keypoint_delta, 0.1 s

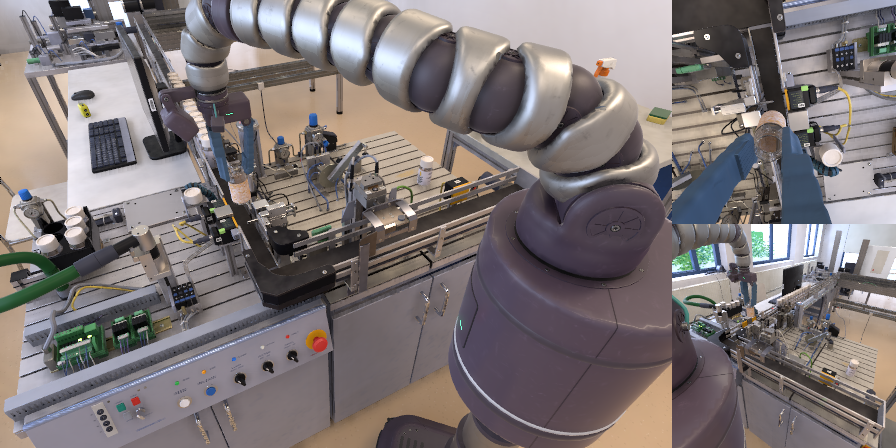R -261 523 811, -2 100 3, -89 0 -45, 37. Camera 1604, 0 64 76, 100 1 0

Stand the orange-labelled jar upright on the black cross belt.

R515500510468500483533500516
